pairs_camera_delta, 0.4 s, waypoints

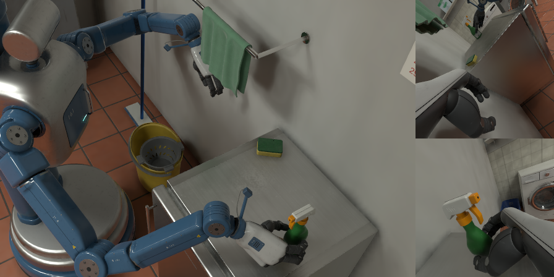R 266 310 1418, 66 5 75, 55 65 -53, 53, tips 22 28 177, 33 103 178, 9 103 178, -14 57 94, -31 55 85. L 11 -219 1931, 18 60 78, -53 -61 60, 52, tips 22 -30 176, 33 -103 178, 9 -103 178, -14 -57 94, -30 -56 84. Camera 2176, 4 -66 -75

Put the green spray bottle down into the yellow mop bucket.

R: position x=+0 y=+0 z=+0 grip=-9 thumb thumb_x=+0 thumb_y=+8 thumb_z=-1 index index_x=+0 index_y=-4 index_z=-1 middle middle_x=+0 middle_y=-3 middle_z=-1 ring ring_x=+0 ring_y=+0 ring_z=+0 little little_x=+1 little_y=+0 little_z=+0 | L: position x=+0 y=+0 z=+0 grip=-1 thumb thumb_x=+0 thumb_y=-1 thumb_z=+0 middle middle_x=+0 middle_y=+0 middle_z=+0 ring ring_x=-1 ring_y=+0 ring_z=+0 little little_x=+0 little_y=+0 little_z=+0
